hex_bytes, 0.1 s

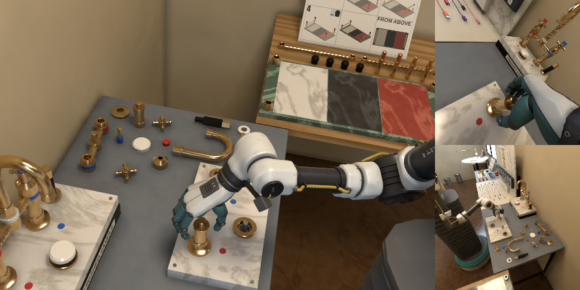R 35 838 616, 0 100 0, -96 0 -29, 56, tips 15 11 124, 21 82 125, 4 83 125, -12 83 122, -28 84 109. Base. Camera 938, 6 69 73, 100 -8 0

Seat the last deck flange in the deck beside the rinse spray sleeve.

7F18067518008008006A7800800800800800800800800800800800800800800800800800800
